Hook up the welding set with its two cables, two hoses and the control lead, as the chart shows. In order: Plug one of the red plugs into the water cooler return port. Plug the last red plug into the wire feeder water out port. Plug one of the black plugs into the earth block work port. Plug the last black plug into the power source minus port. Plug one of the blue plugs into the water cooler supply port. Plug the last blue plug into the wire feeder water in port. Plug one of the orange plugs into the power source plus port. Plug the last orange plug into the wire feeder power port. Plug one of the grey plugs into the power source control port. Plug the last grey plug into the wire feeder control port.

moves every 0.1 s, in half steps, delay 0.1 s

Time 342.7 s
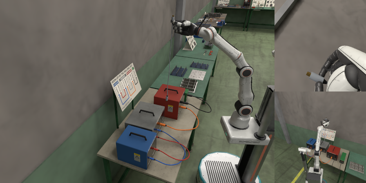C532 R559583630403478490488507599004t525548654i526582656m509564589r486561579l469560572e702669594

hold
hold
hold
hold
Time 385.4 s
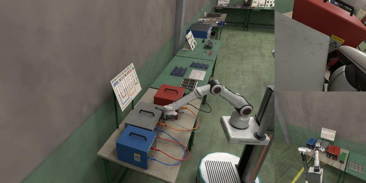C532 R562814624485598512549497587002t522550653i532583657m509565589r486561579l469560572e650701588

hold
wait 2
R502498501
hold
hold
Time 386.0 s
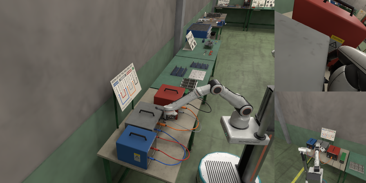C532 R562814624485598512549497587002t522550653i532583657m509565589r486561579l469560572e650701589

hold
R502498501
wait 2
R502498501500500500500
Rt503516493i497481489
Rt502507497i498490495
Rt501500500i501500500
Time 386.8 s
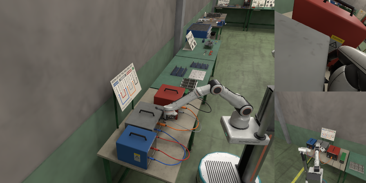C532 R562814625485598512549497587002t521550653i531583657m509565589r486561579l469560572e650702589

Rt501499500i503501500
Rt501499500i502502500
Rt501498500i501501500
Rt501496500i500505499m500499502r500499502l500499502
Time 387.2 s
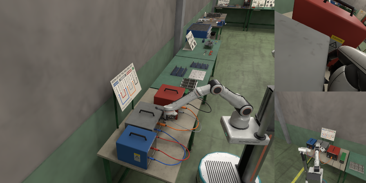C532 R562814624485598512549497587006t521547653i533585658m509565589r486561579l469560572e650701589

Rt502492500i497509499m500499508r500500505
Rt502494501i494507499m500499508r500498505l501497507
Rt502498501i495503500m500500509r500497509l501499504
Rm500499507l501498507
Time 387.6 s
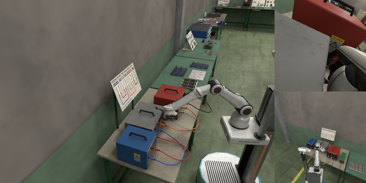C532 R562814625485598512549497587017t523540654i528593657m509563597r486559585l469557577e650701589

Ri498499500m500499507r499501505l501499506
Ri498499500r500500503
Rr500500503
Rl501500501
